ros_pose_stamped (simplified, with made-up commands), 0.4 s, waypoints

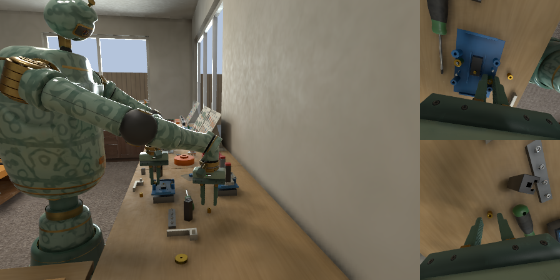R 544 -117 824, 0 0 -100, -98 20 0, 32. L 339 46 844, 0 -1 -100, -100 -5 0, 13. Base. Camera 455 -958 1216, 11 97 -20, 99 -11 1
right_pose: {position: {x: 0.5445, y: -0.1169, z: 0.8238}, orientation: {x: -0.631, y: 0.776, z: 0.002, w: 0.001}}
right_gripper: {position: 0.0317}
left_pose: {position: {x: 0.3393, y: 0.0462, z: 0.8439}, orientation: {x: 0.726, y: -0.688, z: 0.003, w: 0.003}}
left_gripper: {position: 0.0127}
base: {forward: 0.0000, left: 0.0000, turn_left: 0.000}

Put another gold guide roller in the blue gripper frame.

right_pose: {position: {x: 0.5439, y: -0.1164, z: 0.8009}, orientation: {x: -0.631, y: 0.776, z: 0.002, w: 0.001}}
left_pose: {position: {x: 0.3391, y: 0.0469, z: 0.8424}, orientation: {x: 0.726, y: -0.688, z: 0.002, w: 0.003}}
left_gripper: {position: 0.0000}
base: {forward: 0.0001, left: 0.0000, turn_left: 0.000}
